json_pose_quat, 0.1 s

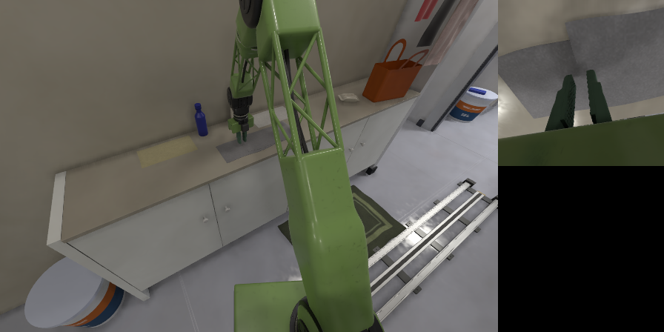R 802 184 15, 1 -2 -100, 47 -88 2, 18. Base. Camera 21 190 647, 70 -4 -72, -5 -100 0
{"arm": {"position": [0.802, 0.184, 0.015], "rotation": [0.009, 0.970, 0.244, 0.003], "gripper": 0.018}, "base": [0.000, 0.000, 0.000]}

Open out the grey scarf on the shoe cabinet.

{"arm": {"position": [0.802, 0.184, 0.010], "rotation": [0.008, 0.970, 0.244, 0.003]}}
